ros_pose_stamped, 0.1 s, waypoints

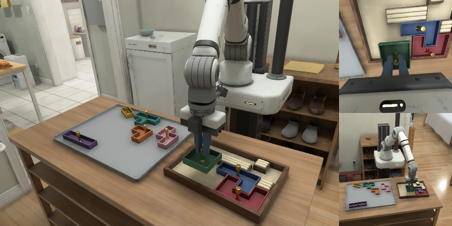R 632 137 974, -1 0 -100, 7 100 0, 12. Base. Camera 1131 409 1378, -71 -54 -45, -58 81 -6
pose: {position: {x: 0.6317, y: 0.1369, z: 0.9735}, orientation: {x: -0.037, y: -0.999, z: 0.000, w: 0.007}}
gripper: {position: 0.0125}
base: {forward: 0.0000, left: 0.0000, turn_left: 0.000}

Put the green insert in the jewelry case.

pose: {position: {x: 0.6317, y: 0.1536, z: 0.9479}, orientation: {x: -0.010, y: -1.000, z: -0.001, w: 0.004}}
gripper: {position: 0.0065}
